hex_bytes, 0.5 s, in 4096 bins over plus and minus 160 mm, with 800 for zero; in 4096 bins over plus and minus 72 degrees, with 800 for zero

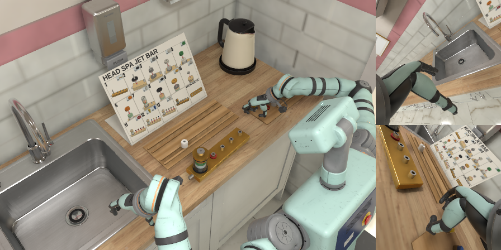R 258 1074 1051, -5 100 0, -96 -5 28, 22, tips 14 15 90, 14 64 91, 5 36 63. L -147 846 470, -1 100 0, 93 1 -38, 81, tips 13 10 103, 18 -89 104, 3 -90 105. Base. Camera 1118, -1 73 68, 100 1 0

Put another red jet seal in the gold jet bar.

3A35EF86E7F87EF8F5B8F8008008008008008008008008008048027FE800800800000800800800800800800800800800800800800
